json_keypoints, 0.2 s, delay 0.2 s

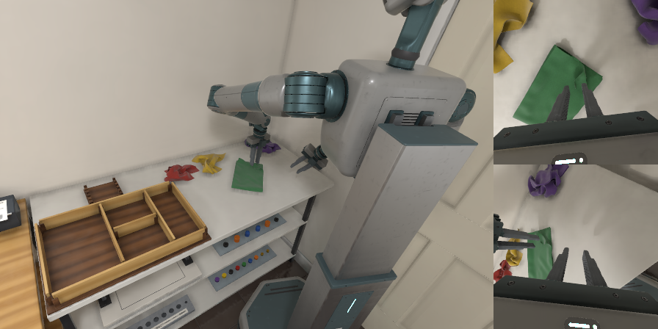R 494 -29 79, 47 33 -82, -43 -72 -54, 34. L 616 161 39, 0 0 -100, 45 -89 0, 30. Base. Camera -566 563 855, 79 -24 -56, -21 -97 12
{"right": {"points": [437.4, -68.3, 177.3, 505.8, -9.3, 93.8, 482.3, -48.4, 64.5]}, "left": {"points": [615.9, 160.8, 159.2, 627.2, 138.8, 39.1, 604.9, 183.3, 39.2]}, "base": [0.0, 0.0, 0.000]}

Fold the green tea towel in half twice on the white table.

{"right": {"points": [437.3, -68.3, 177.3, 505.6, -9.3, 93.8, 482.1, -48.5, 64.5]}, "left": {"points": [614.8, 160.7, 154.4, 625.2, 140.0, 34.3, 604.4, 181.9, 34.4]}, "base": [-0.1, -0.2, 0.000]}
